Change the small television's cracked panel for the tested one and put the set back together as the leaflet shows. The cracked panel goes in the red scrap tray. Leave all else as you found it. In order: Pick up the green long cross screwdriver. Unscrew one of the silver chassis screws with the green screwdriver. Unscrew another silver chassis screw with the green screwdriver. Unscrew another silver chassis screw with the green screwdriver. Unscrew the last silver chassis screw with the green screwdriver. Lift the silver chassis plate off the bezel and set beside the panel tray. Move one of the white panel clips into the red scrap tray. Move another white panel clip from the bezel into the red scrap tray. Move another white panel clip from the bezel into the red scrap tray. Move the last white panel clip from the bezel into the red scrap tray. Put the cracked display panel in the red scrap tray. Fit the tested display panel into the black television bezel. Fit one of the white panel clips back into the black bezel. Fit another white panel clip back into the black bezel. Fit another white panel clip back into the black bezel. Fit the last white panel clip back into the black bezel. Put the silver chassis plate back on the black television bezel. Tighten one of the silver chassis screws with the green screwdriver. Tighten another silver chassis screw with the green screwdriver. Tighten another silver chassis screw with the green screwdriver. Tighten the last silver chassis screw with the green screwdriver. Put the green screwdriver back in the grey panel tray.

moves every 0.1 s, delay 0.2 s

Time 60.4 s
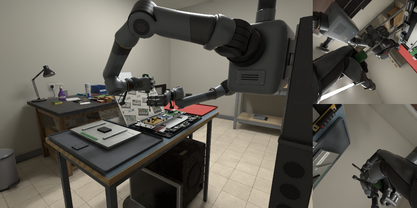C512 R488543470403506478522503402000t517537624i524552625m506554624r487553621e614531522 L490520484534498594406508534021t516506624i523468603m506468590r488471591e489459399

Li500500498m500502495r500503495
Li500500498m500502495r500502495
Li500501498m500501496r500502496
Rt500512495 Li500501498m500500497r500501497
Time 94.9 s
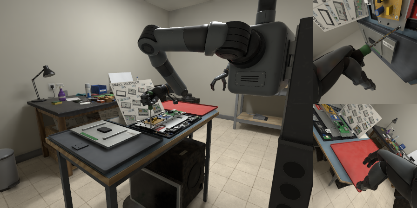C512 R625543594499600499402499522063t516507623i527586625m506586625r484586621e692471521 L481545464455526414584480450027t516506624i524463570m506461567r487462560e493472427

L508500498500481500500e512492518
L508500499500481500500e511495516
L508500499500481500500e511496514
L507500499500481500500e512495515
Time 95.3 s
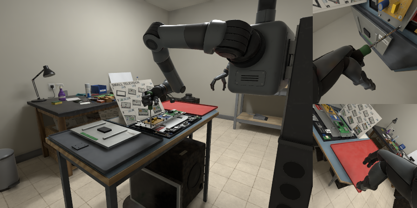C512 R625543594499600499402499522063t516507623i527586625m506586625r484586621e692470521 L486545462482526405595480476027t516506624i524463570m506461567r487462560e499467436

L507500499501481500500e513494515
L508500500500481500500e514494515
L508500501500481500500e514496515
L508500502500482500500e512499513
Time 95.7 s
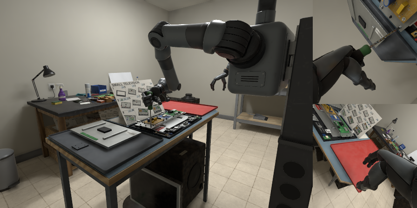C512 R625543594499600499402499522063t516507623i527586625m506586625r484586621e692471521 L490545462510526404598480505027t516506624i524463570m506461567r487462560e504465442

L508500503500482500500e510502511
L507501503500481500500e508505509
L506501503500482500500e506506507
L506500503500483500500e507504506
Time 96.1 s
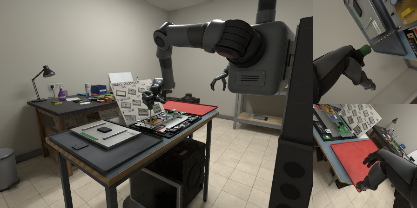C512 R625543594499600499402499522063t516507623i527586625m506586625r484586621e692471521 L495545463536526410593480532027t516506624i524463570m506461567r487462560e509464448

L505500503500486500500e507503506
L503499503500490500500e506502506
L501499501500495500500e504501504
L500500500
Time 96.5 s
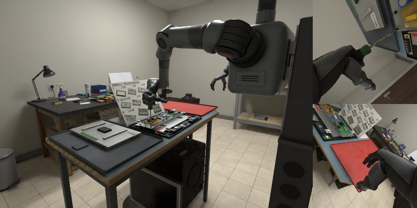C512 R625543594499600499402499522063t516507623i527586625m506586625r484586621e692471521 L499545465556527422583480552027t516506624i524463570m506461567r487462560e512466451

hold
hold
L499499500
L499498501
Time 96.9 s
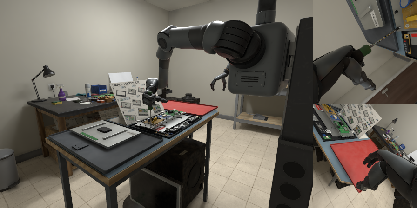C512 R625543594499600499402499522063t516507623i527586625m506586625r484586621e692471521 L499545465558526423581480555027t516506624i524463570m506461567r487462560e513466452

L500497500
L499496499500501500500
L497496498500507500500
L495497497500514500500
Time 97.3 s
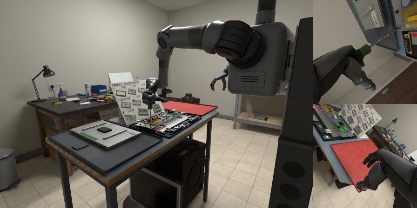C512 R625543594499600499402499522063t516507623i527586625m506586625r484586621e692471521 L499544465558526423581480554027t516506624i524463570m506461567r487462560e513466452

L494498497501517500500e507485502
L494499497501518500500
L493499497500519501500
L492500497500519501500
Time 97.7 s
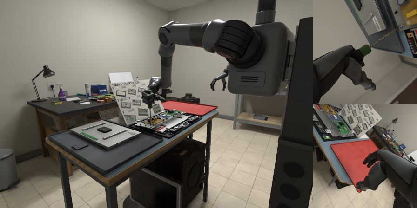C512 R625543594499600499402499522063t516507623i527586625m506586625r484586621e692471521 L496543464541526413591479537027t516506624i524463570m506461567r487462560e514462452

L491500498500519500500
L491500499500519500500
L492500500501519500500
L493500500501518500500
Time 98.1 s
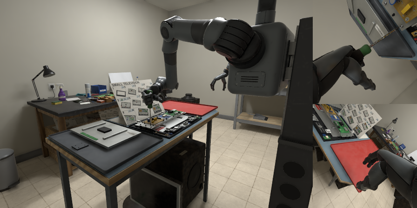C512 R625543594499600499402499522063t516507623i527586625m506586625r484586621e692471521 L491543462514526404598480509027t516506624i524463570m506461567r487462560e517456452

L493499500500518500500e506485499
L493500500500519500500e505486499
L493500501501519500500e496490493
L492500501501518500500e491493489
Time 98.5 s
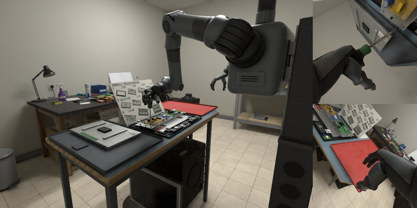C512 R625543594499600499402499522063t516507623i527586625m506586625r484586621e692471521 L486542462487526404596480482027t516506624i524463570m506461567r487462560e519451451

L492500502500518500500e488495487
L493499503500519500500e488496487
L494499503500519500500e486497485
L494499504500518500500e482500482
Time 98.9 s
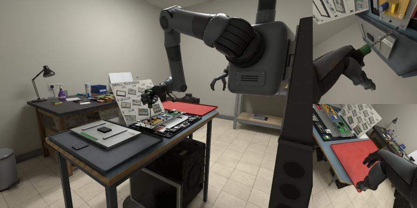C512 R625543594499600499402499522063t516507623i527586625m506586625r484586621e692471521 L482543463461526412587480455027t516506624i524463570m506461567r487462560e516448448

L494500504501518500500e480503480
L494501504501519500500e479505478
L494500504500519500500e480506477
L494499505500518500500e481506475
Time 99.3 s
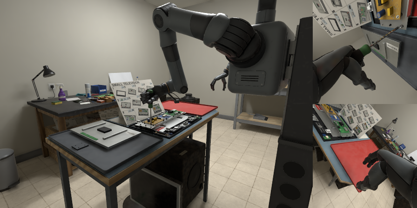C512 R625543594499600499402499522063t516507623i527586625m506586625r484586621e692471521 L479543466438526426571480433027t516506624i524463570m506461567r487462560e508447440

L494499506500518500500e481507474
L495500506500519500500e482508474
L496500506500519500500e483509472
L497501506500519500500e485510471
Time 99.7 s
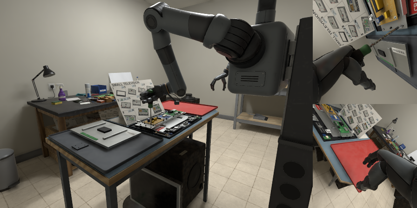C512 R625543594499600499402499522063t516507623i527586625m506586625r484586621e692471521 L475542470420526447550480416027t516506624i524463570m506461567r487462560e500450430

L497500507500519500500e486510470
L498499508500519500500e487510468
L498500508500519500500e489510467
L499501508500519500500e491511466
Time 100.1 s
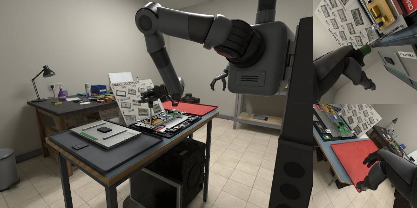C512 R625543594499600499402499522063t516507623i527586625m506586625r484586621e692471521 L474542474408526471524480405027t516506624i524463570m506461567r487462560e493454417

L499500507500519500500e492511464
L499499506500517500500e494511465
L499500504500511500500e497507478
hold
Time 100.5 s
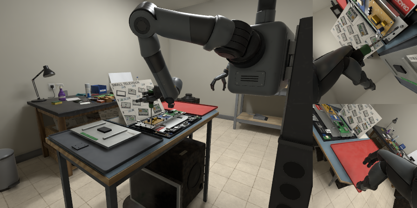C512 R625543594499600499402499522063t516507623i527586625m506586625r484586621e692471521 L473542478403526498497479402027t516506624i524463570m506461567r487462560e489459403

hold
hold
L501500503500508499500e499505484
L501500506501516499500e499509470
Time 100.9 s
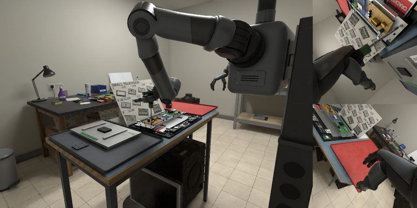C512 R625543594499600499402499522063t516507623i527586625m506586625r484586621e692471521 L473542479404526504490479403027t516506624i524463570m506461567r487462560e488461398

L500500505501518500500e501511467
L501500506500519500500e503511467
L502499507500519500500e504510469
L503498507500519500500e504506474
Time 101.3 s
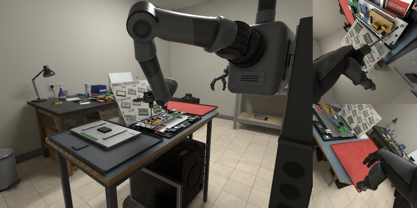C512 R625543594499600499402499522063t516507623i527586625m506586625r484586621e692471521 L474542482407526525470480407027t516506624i524463570m506461567r487462560e488464388

L504499507500520499500
L504500507500520499500
L504501506500519500500
L505501505500519500500
